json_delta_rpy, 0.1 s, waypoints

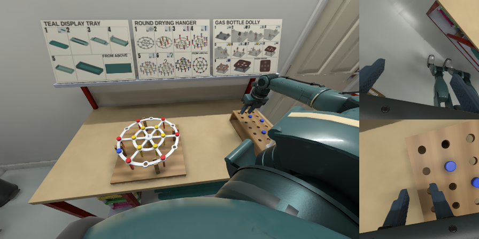R 300 -695 980, 18 -10 -98, -51 -86 -1, 35. L 406 398 1162, 0 0 -100, 0 -100 0, 110. Base. Head -37 42. Camera 96 -51 1412, 59 -45 -67, -61 -79 0

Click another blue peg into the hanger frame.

{"right": {"position": {"x": -15.1, "y": -60.4, "z": -11.3}, "rotation": {"roll": -0.3, "pitch": -0.1, "yaw": 0.4}}, "left": {"position": {"x": 0.2, "y": 0.2, "z": -0.6}}, "base": {"forward": 0.4, "left": 0.5, "turn_left": 0.0}, "head": {"pan": 0.8, "tilt": 0.1}}
